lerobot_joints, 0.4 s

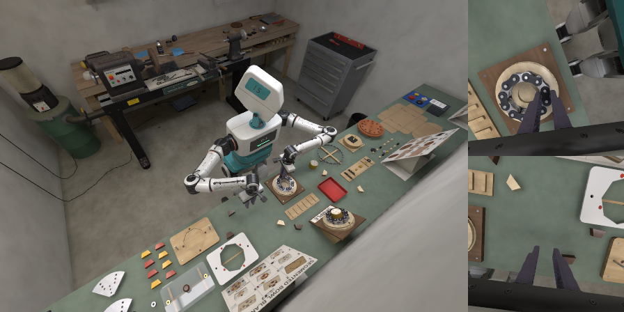R joints 103 61 -86 117 103 -101 56, 388 -267 1010, 0 0 -100, 1 -100 0, 30. L joints 92 27 -88 125 93 -92 -6, 313 66 931, 0 0 -100, -97 24 0, 20. Torso joints 346. Base. Camera 757 -598 2095, -52 32 -79, 54 84 -1
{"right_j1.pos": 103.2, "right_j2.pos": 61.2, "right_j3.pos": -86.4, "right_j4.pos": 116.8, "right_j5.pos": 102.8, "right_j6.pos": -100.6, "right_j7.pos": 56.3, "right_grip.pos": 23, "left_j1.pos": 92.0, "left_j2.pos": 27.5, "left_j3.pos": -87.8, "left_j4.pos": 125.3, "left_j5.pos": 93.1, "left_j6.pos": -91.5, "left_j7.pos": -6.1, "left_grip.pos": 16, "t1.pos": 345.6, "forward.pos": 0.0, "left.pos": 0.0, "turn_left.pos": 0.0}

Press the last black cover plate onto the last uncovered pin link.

{"right_j1.pos": 103.2, "right_j2.pos": 61.2, "right_j3.pos": -86.4, "right_j4.pos": 116.8, "right_j5.pos": 102.8, "right_j6.pos": -100.6, "right_j7.pos": 56.3, "right_grip.pos": 23, "left_j1.pos": 91.7, "left_j2.pos": 27.4, "left_j3.pos": -88.1, "left_j4.pos": 125.2, "left_j5.pos": 92.7, "left_j6.pos": -91.3, "left_j7.pos": -6.1, "left_grip.pos": 0, "t1.pos": 345.5, "forward.pos": 0.0, "left.pos": 0.1, "turn_left.pos": 0.0}
